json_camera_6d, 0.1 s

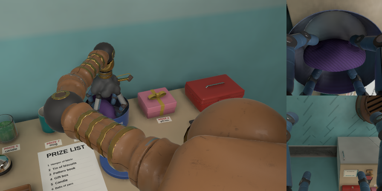R 876 130 701, -4 80 60, -92 -26 29, 195, tips 0 -110 179, 109 0 179, 0 109 179, -109 0 179. L -163 61 1265, -4 80 60, 92 27 -29, 100, tips 0 60 179, 60 0 179, 0 -60 179, -60 0 179. Camera 1756, 4 -80 -60
{"right": {"position": [0.876, 0.130, 0.701], "rotation": [-0.389, 0.538, -0.748, -0.920, -0.265, 0.288], "gripper": 0.195, "thumb": [0.000, -0.110, 0.179], "index": [0.109, 0.000, 0.179], "middle": [0.000, 0.109, 0.179], "ring": [-0.109, 0.000, 0.179]}, "left": {"position": [-0.163, 0.061, 1.265], "rotation": [0.391, -0.539, 0.746, 0.919, 0.268, -0.289], "gripper": 0.100, "thumb": [0.000, 0.060, 0.179], "index": [0.060, 0.000, 0.179], "middle": [0.000, -0.060, 0.179], "ring": [-0.060, 0.000, 0.179]}}

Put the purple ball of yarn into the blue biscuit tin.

{"right": {"position": [0.876, 0.130, 0.701], "rotation": [-0.389, 0.539, -0.747, -0.920, -0.265, 0.288], "gripper": 0.195, "thumb": [0.000, -0.110, 0.179], "index": [0.109, 0.000, 0.179], "middle": [0.000, 0.109, 0.179], "ring": [-0.109, 0.000, 0.179]}, "left": {"position": [-0.162, 0.042, 1.250], "rotation": [0.391, -0.539, 0.746, 0.919, 0.266, -0.289], "gripper": 0.095, "thumb": [0.000, 0.055, 0.179], "index": [0.055, 0.000, 0.179], "middle": [0.000, -0.055, 0.179], "ring": [-0.055, 0.000, 0.179]}}
